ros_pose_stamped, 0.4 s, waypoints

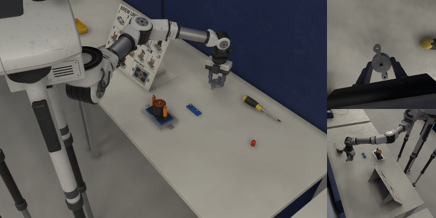R 843 216 66, 1 1 -100, 67 -74 0, 51. Base. Camera 202 -870 988, 25 71 -66, 95 -33 0
pose: {position: {x: 0.8433, y: 0.2161, z: 0.0661}, orientation: {x: -0.934, y: -0.358, z: -0.004, w: 0.001}}
gripper: {position: 0.0506}
base: {forward: 0.0000, left: 0.0000, turn_left: 0.000}

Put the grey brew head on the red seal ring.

pose: {position: {x: 0.7280, y: 0.1885, z: 0.1037}, orientation: {x: -0.832, y: -0.555, z: 0.000, w: 0.000}}
gripper: {position: 0.0406}
base: {forward: 0.0001, left: 0.0000, turn_left: 0.000}
